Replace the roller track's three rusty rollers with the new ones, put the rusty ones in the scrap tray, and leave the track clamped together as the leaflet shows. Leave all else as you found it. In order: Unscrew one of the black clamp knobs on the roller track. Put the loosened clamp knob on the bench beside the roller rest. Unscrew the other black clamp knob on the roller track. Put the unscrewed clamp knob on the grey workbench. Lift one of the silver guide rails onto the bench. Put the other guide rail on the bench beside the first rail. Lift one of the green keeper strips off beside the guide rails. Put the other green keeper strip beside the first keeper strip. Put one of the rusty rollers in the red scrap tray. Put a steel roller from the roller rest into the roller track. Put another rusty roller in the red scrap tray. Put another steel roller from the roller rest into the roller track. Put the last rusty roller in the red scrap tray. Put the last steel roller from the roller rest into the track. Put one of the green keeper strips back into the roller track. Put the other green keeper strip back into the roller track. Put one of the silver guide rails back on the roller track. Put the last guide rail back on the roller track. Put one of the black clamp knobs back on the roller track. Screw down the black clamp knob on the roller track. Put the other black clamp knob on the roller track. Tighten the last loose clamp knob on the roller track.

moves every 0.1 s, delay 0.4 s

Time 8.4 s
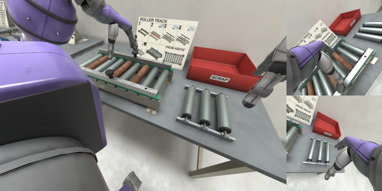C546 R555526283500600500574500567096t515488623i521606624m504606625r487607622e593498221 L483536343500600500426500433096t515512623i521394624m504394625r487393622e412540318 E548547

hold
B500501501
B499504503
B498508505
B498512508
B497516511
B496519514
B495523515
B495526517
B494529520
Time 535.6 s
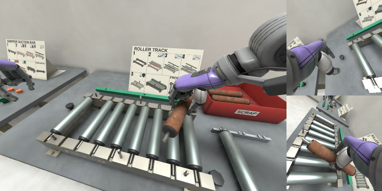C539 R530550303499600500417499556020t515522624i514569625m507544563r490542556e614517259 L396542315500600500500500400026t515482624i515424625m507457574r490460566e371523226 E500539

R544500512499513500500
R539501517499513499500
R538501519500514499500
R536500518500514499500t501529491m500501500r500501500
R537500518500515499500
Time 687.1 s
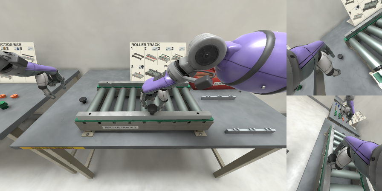C538 R509563312500600500403500526020t514522625i515569625m506544569r490541562e600527281 L411559331500600500501500400034t515487624i515420626m506457574r490460566e378531243 E500539

Rt483508500i517493500
Rt489509500i510492500
Rt499511500i502490499
Rt507513499i494487497
Rt510514499i493487497
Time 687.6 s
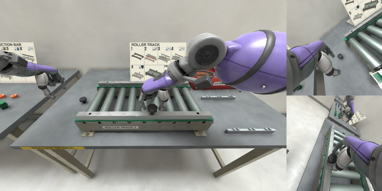C538 R509563312500600500403500526026t506518625i524573626m506544570r490541562e600527281 L411559331500600500501500400034t515487624i515420626m506457574r490460566e378531243 E500539

Rt511509499i493490497
Rt511508499i493491497
Rt512508499
Rt513509499i492491497
Rt514510498i492491496
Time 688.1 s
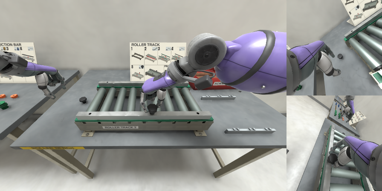C539 R506565310500600500404500527011t497528625i532563625m506544570r490541562e597529277 L408561330500600500500500400034t515487624i515420626m506457574r490460566e374534242 E500539

Rt514510498i491491497
Rt514512497i492490496
Rt513513497i494489497
Ri496488497
Rt504499500i497502500
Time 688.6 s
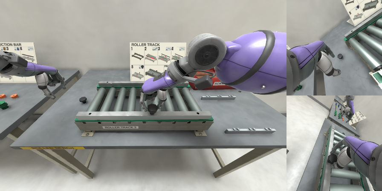C538 R509563312500600500403500526017t503523625i526566626m506544570r490541562e600527281 L411559331500600500501500400034t515487624i515420626m506457574r490460566e378531243 E500539

Rt502496500i499505500
Rt500496500i501504500
Rt494498500i506502500
Rt486502500i513498500
Rt482507500i517494500
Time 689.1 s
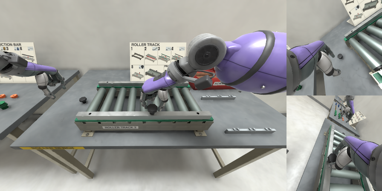C539 R506565310500600500404500527022t514520625i515570625m506544569r490541562e597530277 L408561330500600500500500400034t515487624i515420626m506457574r490460566e374534241 E500539

Rt486509500i514492500
Rt495510499i505491499
Rt505513499i497488498
Rt509514499i492486497
Rt511509500i493490498
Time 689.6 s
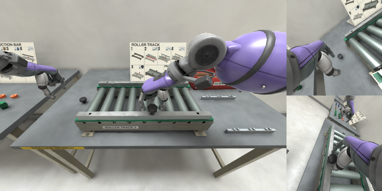C538 R509563312500600500403500526024t502519625i527572626m506544570r490541562e600527281 L411559331500600500501500400034t515487624i515420626m506457574r490460566e378531243 E500539

Rt511508500
Rt512508500i493491497
Rt513509499i493491497
Rt513509498i492491496
Rt514510497i492491496
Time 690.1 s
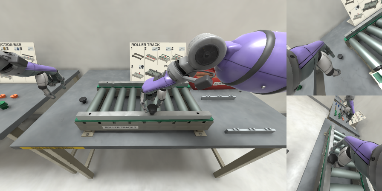C539 R506565310500600500404500527011t498528624i531563625m506544570r490541562e597529277 L408561330500600500500500400034t515487624i515420626m506457574r490460566e374534242 E500539

Rt514511497i492490496
Rt513513497i493489497
Rt511514497i495488497
Rt505500500i496501500
Rt503497500i498504500
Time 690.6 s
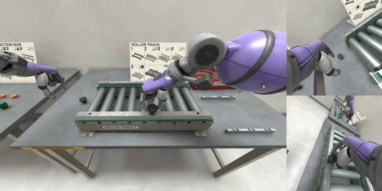C538 R509563312500600500403500526018t505523625i524567626m506544570r490541562e600527281 L411559331500600500501500400034t515487624i515420626m506457574r490460566e378531243 E500539

Rt501496500i499505500
Rt497498500i504503500
Rt489500500i510500500
Rt483505500i516495500
Rt483508500i516492500
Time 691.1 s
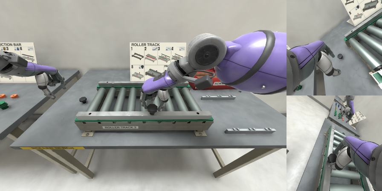C539 R506565310500600500404500527024t514519625i515571626m506544570r490541562e597530277 L408561330500600500500500400034t515487624i515420626m506457574r490460566e374534241 E500539

Rt491509499i509491499
Rt501512500i500489499
Rt508514499i493487497
Rt510513499i493488497
Rt511509500i494491497
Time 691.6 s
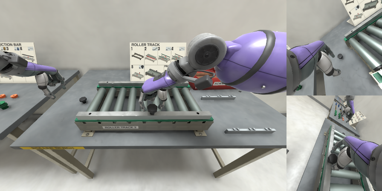C538 R509563312500600500403500526022t499521625i531570626m506544570r490541562e600527281 L411559331500600500501500400034t515487624i515420626m506457574r490460566e378531243 E500539

Rt512508500i494491497
Rt513508499i493492497
Rt513508499i491492497
Rt514509498i491491497
Rt514510497i491490496
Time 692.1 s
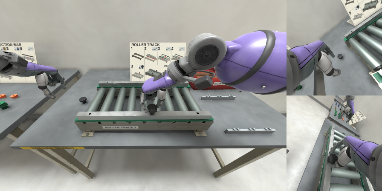C539 R506565310500600500404500527010t498528624i532563625m506544570r490541562e597529277 L408561330500600500500500400034t515487624i515420626m506457574r490460566e374534242 E500539

Rt513512497i493489497
Rt512513497i494489497
hold
Rt503499500i497503500
Rt501496500i499505500
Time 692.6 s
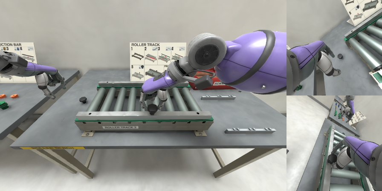C538 R509563312500600500403500526019t507522625i522568626m506544570r490541562e600527281 L411559331500600500501500400034t515487624i515420626m506457574r490460566e378531243 E500539

R500500499t499496500i502505500
Rt493499500i508502500
Rt485503500i514497500
Rt482507500i517493500
Rt487509499i512492499
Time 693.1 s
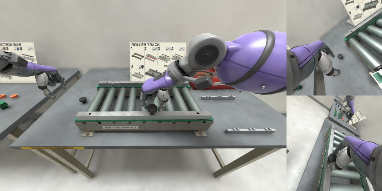C539 R506565310500600500404500527024t514519625i515572626m506544570r490541562e597530277 L408561330500600500500500400034t515487624i515420626m506457574r490460566e374534241 E500539

Rt497510499i504490499
Rt506513499i496488498
Rt510513499i493486497
Rt511509500i493490497
Rt511507500i493491497
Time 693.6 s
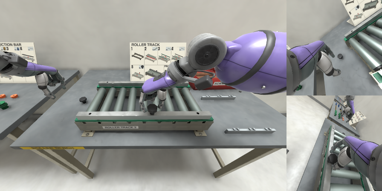C538 R509563312500600500403500526019t496522625i533568626m506544570r490541562e600527281 L411559331500600500501500400034t515487624i515420626m506457574r490460566e378531243 E500539

Rt512507500i493492497
Rt512508499i492492497
Rt513508498i492492497
Rt513509498i491491497
Rt513510497i492490496
